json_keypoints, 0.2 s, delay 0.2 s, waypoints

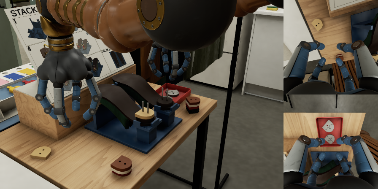R 474 -440 125, 0 0 -100, -64 77 0, 59, tips 0 -39 179, 40 0 178, 0 40 179, -39 0 178. L 551 21 153, -1 0 -100, 43 -90 0, 62, tips 0 41 179, 41 0 179, 0 -41 179, -40 0 179. Camera 59 504 529, 45 -78 -44, -87 -49 -1
{"right": {"points": [474.0, -440.0, 245.3, 499.5, -470.1, 125.2, 448.9, -409.4, 125.3], "thumb": [0.0, -38.9, 178.8], "index": [39.7, 0.0, 178.4], "middle": [-0.1, 39.6, 178.7], "ring": [-38.7, 0.0, 178.3]}, "left": {"points": [552.3, 21.3, 273.3, 568.8, -16.1, 153.3, 533.8, 57.7, 153.3], "thumb": [0.0, 40.8, 178.6], "index": [40.8, -0.4, 178.7], "middle": [-0.1, -40.5, 179.4], "ring": [-40.4, -0.3, 179.0]}}

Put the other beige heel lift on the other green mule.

{"right": {"points": [473.9, -440.1, 244.8, 499.7, -469.4, 124.6, 449.0, -408.9, 124.9], "thumb": [0.0, -39.0, 178.8], "index": [39.6, 0.0, 178.5], "middle": [-0.1, 39.7, 179.1], "ring": [-38.8, 0.0, 178.3]}, "left": {"points": [584.6, 46.6, 258.1, 606.6, 12.5, 138.0, 562.2, 81.1, 138.2], "thumb": [0.0, 40.8, 179.5], "index": [39.2, -0.4, 178.7], "middle": [-0.1, -40.6, 179.4], "ring": [-40.5, -0.3, 178.9]}}
